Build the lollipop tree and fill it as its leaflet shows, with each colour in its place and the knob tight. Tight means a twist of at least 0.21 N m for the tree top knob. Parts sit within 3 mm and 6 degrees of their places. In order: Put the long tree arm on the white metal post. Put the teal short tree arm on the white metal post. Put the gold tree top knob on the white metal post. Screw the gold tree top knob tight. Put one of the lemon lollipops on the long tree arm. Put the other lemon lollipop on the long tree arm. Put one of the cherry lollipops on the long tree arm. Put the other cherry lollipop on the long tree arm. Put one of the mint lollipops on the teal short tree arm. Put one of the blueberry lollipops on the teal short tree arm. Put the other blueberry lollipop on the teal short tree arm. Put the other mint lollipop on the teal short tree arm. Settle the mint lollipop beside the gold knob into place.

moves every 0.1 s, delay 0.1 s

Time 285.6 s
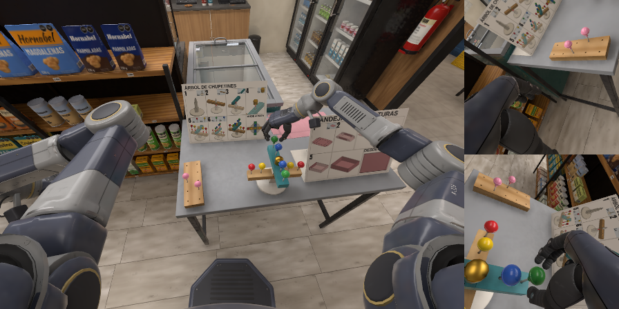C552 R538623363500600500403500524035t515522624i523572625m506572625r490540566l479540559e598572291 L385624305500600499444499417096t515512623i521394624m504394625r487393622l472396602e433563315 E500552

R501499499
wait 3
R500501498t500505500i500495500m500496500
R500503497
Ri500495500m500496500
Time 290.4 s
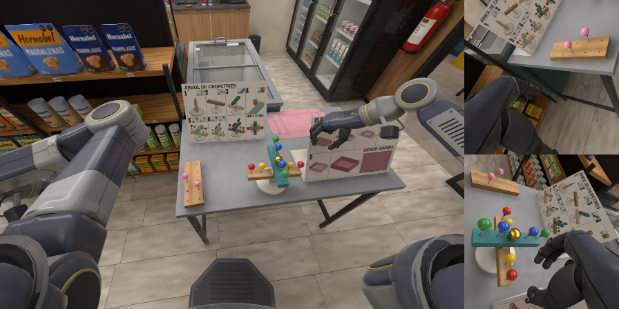C552 R576604336500600500418500557034t515522624i524572625m506572625r490540566l479539559e620564248 L385624305500600499444499417096t515512623i521394624m504394625r487393622l472396602e433563315 E500552

R538491476499511500500
R529492481499508500500
R519494487500505500500
R509497493
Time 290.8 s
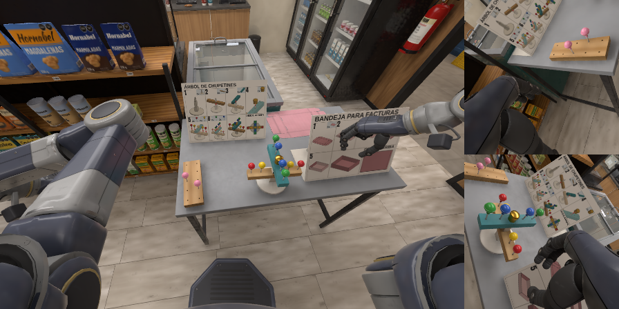C552 R589600328500600500426500567034t515522624i524572625m506572625r490540566l479539559e621563237 L385623305500600499444499417096t515512623i521394624m504394625r487393622l472396602e433563315 E500552

R503499497
hold
hold
hold
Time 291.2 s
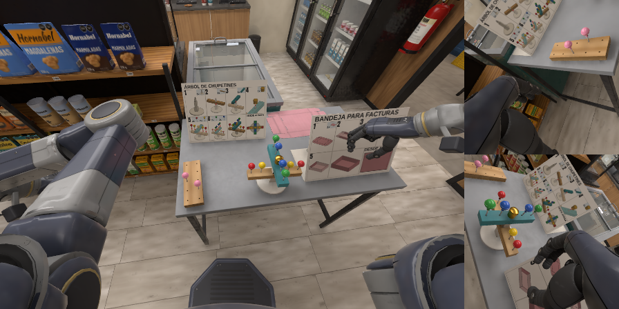C552 R592600326500600500427500569034t515522624i524572625m506572625r490540566l479539559e621563235 L385623305500600499444499417096t515512623i521394624m504394625r487393622l472396602e433563315 E500552

R499499499
R498499499
hold
hold
hold
